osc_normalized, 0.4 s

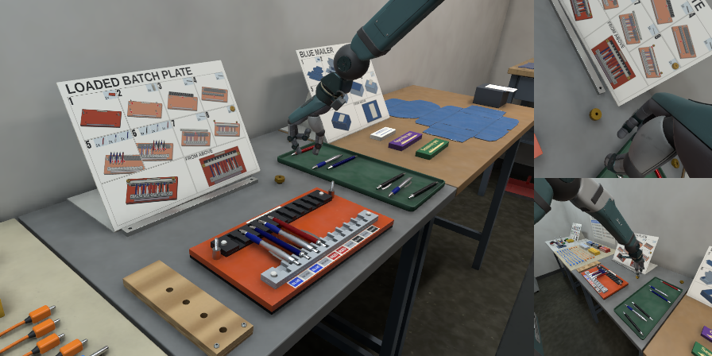R 123 -633 87, -16 9 -98, 28 -95 -13, 15, tips 15 25 124, 15 68 126, 7 44 75. Base. Camera 930 -78 460, -69 -58 -42, -66 75 5

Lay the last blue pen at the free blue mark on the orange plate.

[-0.634, -0.040, -0.042, -0.165, -0.141, -0.477, 0.68, 0.000, 0.000, 0.000, 0.000, 0.000, 0.000, 0.000, 0.000, 0.000, 0.000, 0.000, 0.000]
